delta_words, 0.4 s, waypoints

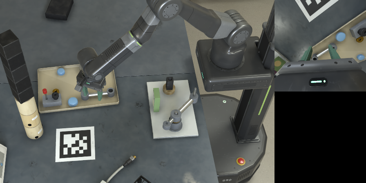R -166 1499 1147, 1 100 0, -93 1 38, 56. Base. Camera 2353, 1 79 61, 100 -1 0

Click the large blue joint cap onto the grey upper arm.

R left 95 down 36 away 26 tipaway 0 B500500500
